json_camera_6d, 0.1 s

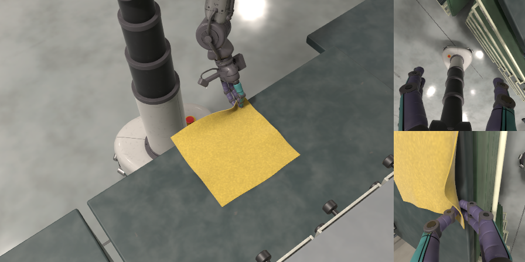R 92 -63 1003, 34 81 49, -47 -30 83, 0, tips 0 -5 98, 8 5 99, -8 4 98. L 100 -391 994, 8 56 82, -17 82 -55, 83, tips 0 50 96, 8 -49 97, -8 -49 97. Camera 1692, -8 -56 -82
{"right": {"position": [0.092, -0.063, 1.003], "rotation": [-0.816, 0.509, -0.275, -0.469, -0.304, 0.829], "gripper": 0.000, "thumb": [0.000, -0.005, 0.098], "index": [0.008, 0.005, 0.099], "middle": [-0.008, 0.004, 0.098]}, "left": {"position": [0.100, -0.391, 0.994], "rotation": [0.983, 0.094, -0.159, -0.167, 0.821, -0.546], "gripper": 0.083, "thumb": [0.000, 0.050, 0.096], "index": [0.008, -0.049, 0.097], "middle": [-0.008, -0.049, 0.097]}}

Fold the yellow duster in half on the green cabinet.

{"right": {"position": [0.092, -0.063, 1.003], "rotation": [-0.816, 0.509, -0.275, -0.469, -0.304, 0.829], "gripper": 0.000, "thumb": [0.000, 0.009, 0.090], "index": [0.008, -0.007, 0.093], "middle": [-0.008, -0.007, 0.093]}, "left": {"position": [0.100, -0.391, 0.994], "rotation": [0.983, 0.094, -0.159, -0.167, 0.821, -0.546], "gripper": 0.083, "thumb": [0.000, 0.050, 0.096], "index": [0.008, -0.049, 0.097], "middle": [-0.008, -0.049, 0.097]}}
